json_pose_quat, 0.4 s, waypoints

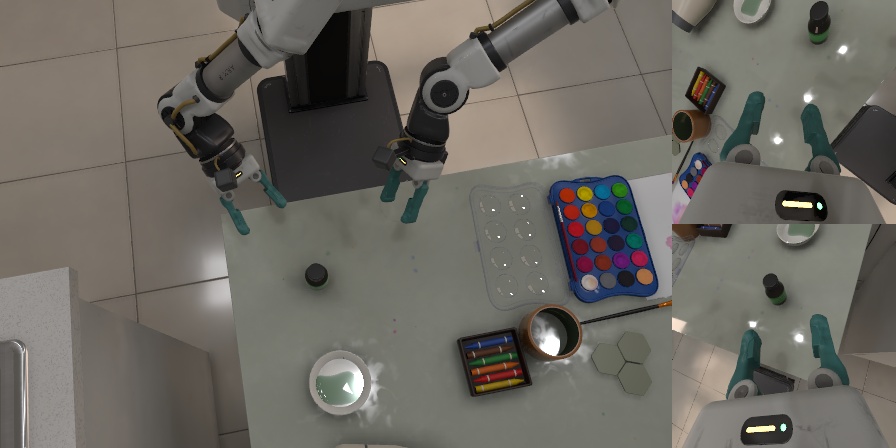R 436 -199 121, 68 36 -64, 47 -88 0, 56. L 468 15 139, 54 -35 -76, -84 -33 -44, 42. Camera 740 -137 938, -31 6 -95, 19 98 0
{"right": {"position": [0.436, -0.199, 0.121], "rotation": [0.101, -0.879, -0.219, -0.411], "gripper": 0.056}, "left": {"position": [0.468, 0.015, 0.139], "rotation": [0.028, -0.741, 0.577, -0.342], "gripper": 0.042}}

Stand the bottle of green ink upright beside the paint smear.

{"done": true}
